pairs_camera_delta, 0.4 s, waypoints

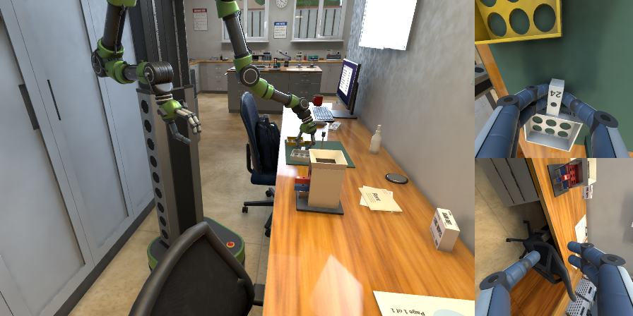R -160 -79 924, 66 75 -8, 58 -57 -58, 42, tips 0 -30 145, 12 29 147, -12 29 147. L 368 -55 1489, -17 94 29, 94 24 -23, 17, tips 0 19 146, 12 -14 147, -12 -15 147. Base. Camera 600, -1 -91 -41

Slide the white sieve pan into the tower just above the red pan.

R: position x=+0 y=+0 z=+0 grip=+1 thumb thumb_x=+0 thumb_y=+0 thumb_z=+1 index index_x=+0 index_y=+0 index_z=+0 middle middle_x=+0 middle_y=+0 middle_z=+0 | L: position x=+1 y=-18 z=-8 grip=-17 thumb thumb_x=+0 thumb_y=-30 thumb_z=-16 index index_x=+0 index_y=+25 index_z=-12 middle middle_x=+0 middle_y=+23 middle_z=-11 | base forward=+0 left=+0 turn_left=+0.0
